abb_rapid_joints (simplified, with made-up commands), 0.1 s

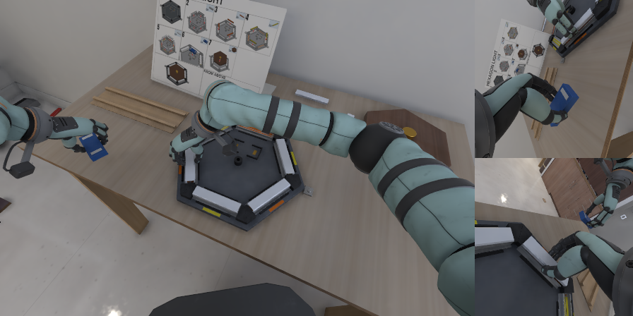R joints 71 29 -59 90 98 -72 -4, 480 55 39, 7 -1 -100, 1 100 -1, 20, tips 13 23 104, 18 56 105, 4 56 105. L joints 36 63 -18 111 92 -79 -1, 518 274 89, 25 16 -96, -54 84 0, 31, tips 12 -18 104, 18 -61 105, 3 -62 105. Torso joints 232. Base. Head -8 46. Camera 144 -10 496, 58 -10 -81, -14 -99 2
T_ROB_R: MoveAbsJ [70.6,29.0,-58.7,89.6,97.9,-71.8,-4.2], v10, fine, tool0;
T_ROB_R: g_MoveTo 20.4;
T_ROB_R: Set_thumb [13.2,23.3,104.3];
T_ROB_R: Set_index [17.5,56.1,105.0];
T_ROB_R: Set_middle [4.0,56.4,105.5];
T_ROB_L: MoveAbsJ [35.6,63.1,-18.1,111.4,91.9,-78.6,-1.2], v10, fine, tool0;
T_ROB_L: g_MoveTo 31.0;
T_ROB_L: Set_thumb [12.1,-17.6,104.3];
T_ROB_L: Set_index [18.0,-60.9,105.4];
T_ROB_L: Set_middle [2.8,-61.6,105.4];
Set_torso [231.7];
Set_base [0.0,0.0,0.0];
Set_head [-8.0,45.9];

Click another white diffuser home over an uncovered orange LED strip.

T_ROB_R: MoveAbsJ [70.6,28.7,-58.6,88.6,99.3,-72.1,-4.8], v40, fine, tool0;
T_ROB_R: g_MoveTo 5.4;
T_ROB_R: Set_thumb [13.2,29.4,103.1];
T_ROB_R: Set_index [17.2,52.6,104.1];
T_ROB_R: Set_middle [4.0,54.4,104.9];
T_ROB_L: g_MoveTo 16.3;
T_ROB_L: Set_thumb [12.8,-31.6,101.3];
T_ROB_L: Set_index [17.7,-51.0,103.5];
T_ROB_L: Set_middle [3.2,-56.8,104.1];
